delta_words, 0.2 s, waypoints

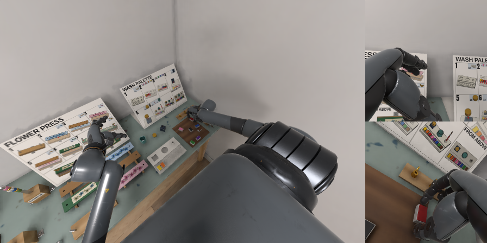R 69 712 576, -1 100 1, -60 -1 80, 21, tips 16 20 124, 26 72 125, 6 44 75, -13 40 67. L -305 462 319, 24 65 73, 79 30 -53, 96, tips 17 13 122, 29 -106 123, 6 -107 125, -18 -107 121. Base. Camera 1534, 0 79 61, 100 0 0

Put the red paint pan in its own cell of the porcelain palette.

R right 0 close 7t500505500i499496500m500500499r500500500 L right 0 B500500500
